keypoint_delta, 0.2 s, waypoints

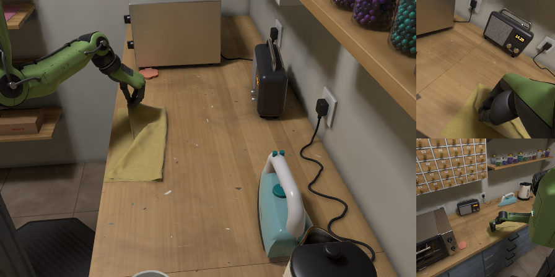R -241 631 1059, -14 98 11, 98 13 15, 0, tips 16 42 125, 21 50 126, 4 49 127, -13 47 122. Camera 692, 0 59 80, 100 0 0

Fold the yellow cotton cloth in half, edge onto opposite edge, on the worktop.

R497514512481492513481496507t501514495i499491496m500494496r500500500
